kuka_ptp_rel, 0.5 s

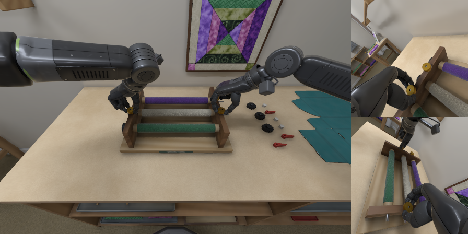R joints 115 53 -98 99 109 -58 -16, 524 -174 131, 0 -1 -100, 51 86 -1, 20, tips 17 29 124, 24 64 125, 5 64 125, -10 43 56, -22 41 51. L joints 126 24 -112 97 86 -103 131, 527 166 131, 0 0 -100, -41 -91 0, 20, tips 15 -29 124, 24 -64 125, 6 -64 125, -10 -42 56, -22 -42 51. Torso joints 195. Base. Head 0 36. Camera 154 -1 461, 71 0 -70, 0 -100 0

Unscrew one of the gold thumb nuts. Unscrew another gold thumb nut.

R: PTP_REL {A1 -8.96, A2 -11.25, A3 12.00, A4 -20.97, A5 12.88, A6 -27.50, A7 -46.10}
R: GRIP(6.0)
R: SET_thumb({thumb_x -0.3, thumb_y -20.9, thumb_z 8.7})
R: SET_index({index_x 1.4, index_y 11.3, index_z 3.9})
R: SET_middle({middle_x -0.7, middle_y 8.7, middle_z 4.2})
L: PTP_REL {A1 1.55, A2 -11.33, A3 -11.58, A4 -21.61, A5 25.75, A6 -6.23, A7 26.15}
L: GRIP(6.2)
L: SET_thumb({thumb_x -2.8, thumb_y 22.9, thumb_z 8.5})
L: SET_index({index_x 1.7, index_y -11.0, index_z 3.2})
L: SET_middle({middle_x 0.2, middle_y -10.9, middle_z 4.3})
